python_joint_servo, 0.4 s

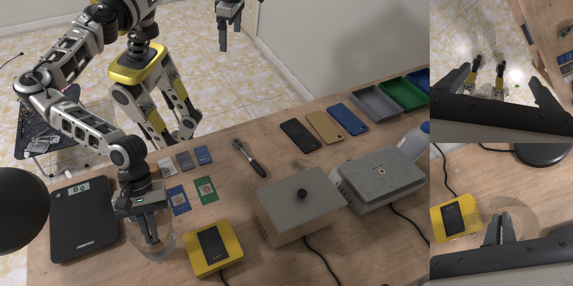R joints 72 86 -77 78 -118 62 -126, 445 -668 100, 35 -45 -82, -80 -60 0, 6. L joints 119 3 -97 81 -61 89 -104, 400 -58 246, 0 0 -100, 0 -100 0, 110. Torso joints 433. Camera 685 -815 732, -26 56 -78, 92 39 -3
right.servo_j([1.254, 1.495, -1.341, 1.368, -2.052, 1.078, -2.205])
right.gripper.move(0.006)
left.servo_j([2.073, 0.050, -1.698, 1.411, -1.061, 1.560, -1.814])
left.gripper.move(0.110)
torso.move(0.433)

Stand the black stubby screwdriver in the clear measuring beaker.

right.servo_j([1.241, 1.491, -1.348, 1.362, -2.061, 1.062, -2.196])
right.gripper.move(0.007)
left.servo_j([2.072, 0.048, -1.698, 1.408, -1.061, 1.560, -1.815])
